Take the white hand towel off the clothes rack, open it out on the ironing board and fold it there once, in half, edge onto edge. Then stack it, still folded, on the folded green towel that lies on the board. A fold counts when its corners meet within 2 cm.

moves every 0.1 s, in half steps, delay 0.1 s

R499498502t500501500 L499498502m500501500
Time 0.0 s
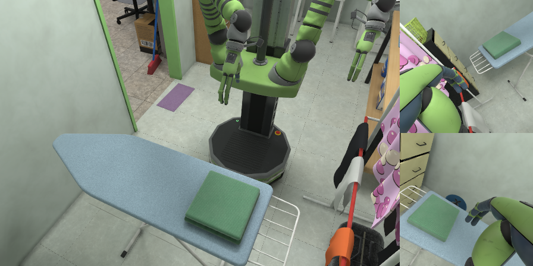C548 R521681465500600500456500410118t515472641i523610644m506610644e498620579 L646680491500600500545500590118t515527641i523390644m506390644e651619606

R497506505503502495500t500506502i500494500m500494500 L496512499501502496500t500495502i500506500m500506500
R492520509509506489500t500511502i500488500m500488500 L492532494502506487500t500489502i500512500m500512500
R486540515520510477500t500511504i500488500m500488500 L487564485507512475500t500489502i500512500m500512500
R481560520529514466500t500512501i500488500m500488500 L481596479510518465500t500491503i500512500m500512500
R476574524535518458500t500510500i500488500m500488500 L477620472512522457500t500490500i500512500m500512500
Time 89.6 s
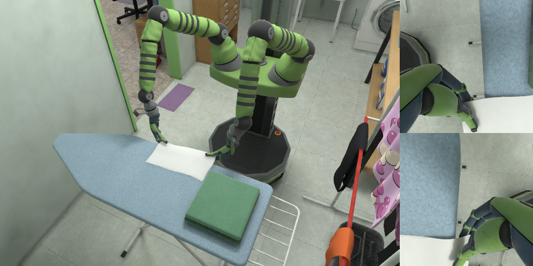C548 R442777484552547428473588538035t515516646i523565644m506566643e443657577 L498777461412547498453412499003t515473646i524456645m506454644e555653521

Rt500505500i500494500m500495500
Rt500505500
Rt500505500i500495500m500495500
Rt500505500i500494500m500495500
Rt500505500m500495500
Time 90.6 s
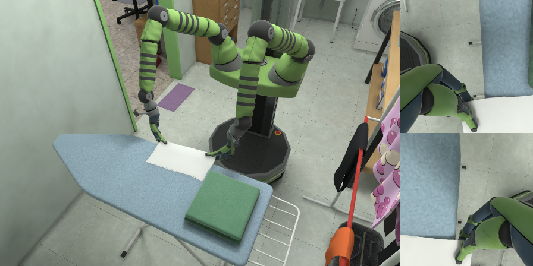C548 R442777484552547428473588538006t515529646i523547644m506552644e443657577 L498777461412547498453412499003t515473646i524456645m506454644e555653521

Rt499500500m500494500
Ri499498499m500494499
Rm500493499
Rt500501500m500493499
Rt500505500i499493498m500498498
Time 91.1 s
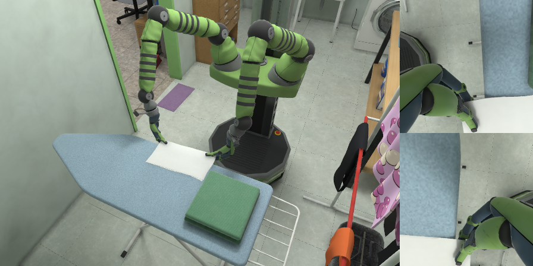C548 R442777484552547428473588538004t515527646i524546645m506546645e443657577 L498777461412547498453412499003t515473646i524456645m506454644e555653521

Rt501510500i498491497m500498497
Rt501515500i497489496m500497497
Rt501512500i497492496
Rt501510500i498493497m500496498
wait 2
Rt500509500i498494497
R502494501t500507500i498495498m499497498 L502494501
R502486501 L502486501
R502472501 L504474501
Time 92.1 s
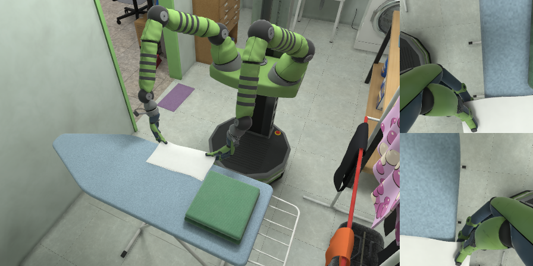C548 R442777484552547428473588538004t515526647i524543645m506547645e443657577 L498777461412547498453412499003t515473646i524456645m506454644e555653521

R502454499 L504456501
R501438498 L501440498
R498424492 L497424490
R496414487498500501500 L491414484499500502500e505468532
R490408480i498494497 L488408474
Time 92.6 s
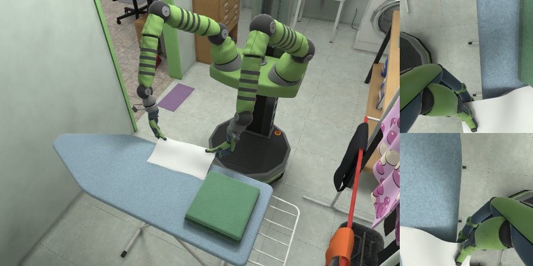C548 R441768484552547428473588538004t515526647i524544645m506547644e446651579 L498768460412547498453412499003t515473646i524456645m506454644e557648524

R487404472496500501500t500508500 L486404467497500503500
R489404464497498503500 L485404457
R493406456495498504500 L489406449495500504500
R501410449493500504500t501509500m500496498 L495410443493500504500
R509416447492500502500 L505416440491500505500
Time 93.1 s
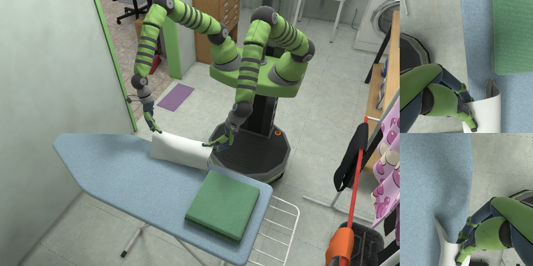C548 R439749478551546427472589536004t515526647i524543645m506547644e451644581 L495749453411546497454411501003t515473646i524456645m506454644e558642529

R518422442490500503500 L516424435491498505500
R527430437491500505500 L525432430491498505500e518498482
R537438430489500505500t500510500i497493497 L536440424489500505500
R546448425489500505500 L541446423489500505500
R553454419489500505500 L550454416489500505500
